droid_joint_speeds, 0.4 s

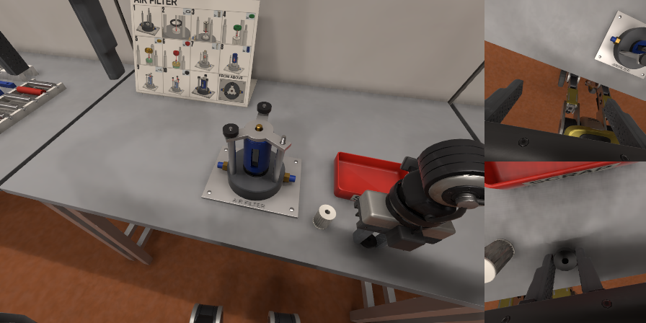R joints 78 68 -96 140 -106 83 -99, 276 -223 25, 0 0 -100, -14 -99 0, 29. L joints -15 134 43 113 -43 90 -134, 331 229 314, 0 0 -100, 0 -100 0, 110. Torso joints 402. Base. Head 5 50. Camera 117 7 420, 64 6 -77, 9 -100 0

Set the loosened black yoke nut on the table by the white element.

[-0.02, 0.00, -0.01, -0.01, -0.02, -0.01, -0.01, 0.83, 0.00, 0.00, 0.00, 0.00, 0.00, 0.00, 0.00, 0.00, 0.000, 0.000, 0.000, 0.000, 0.00, 0.00]
